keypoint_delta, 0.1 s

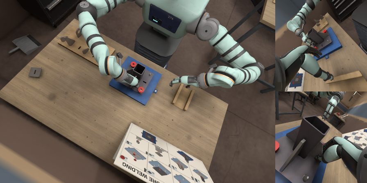R 51 622 243, 12 98 16, 89 -3 -46, 1, tips 12 32 104, 16 45 106, 3 46 105. L 287 572 224, 0 100 0, 99 0 -16, 70, tips 13 2 105, 18 -81 106, 3 -81 105. Base. Camera 690, 11 95 30, 99 -12 0

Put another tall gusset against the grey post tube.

R500501500496499502504499498t500500500i500502500m500501500 L500500500504500499495501500i500500500m500500500 B500500500
